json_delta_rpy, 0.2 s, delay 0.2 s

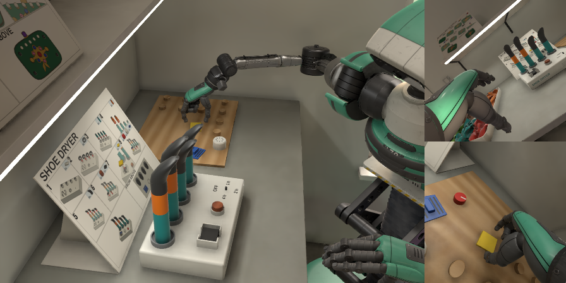R 406 -601 48, 0 0 -100, 87 -50 0, 35, tips 15 12 124, 15 81 125, 6 43 74, -10 40 66, -21 40 60. L 553 245 201, 41 -46 -79, -52 59 -62, 96, tips 15 12 123, 21 -106 124, 4 -106 125, -13 -107 122, -28 -104 102. Base. Camera 1035 565 806, -43 -72 -54, -86 51 1

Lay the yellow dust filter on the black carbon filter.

{"right": {"position": {"x": 0.2, "y": 0.1, "z": -4.6}, "grip": 0.35}}
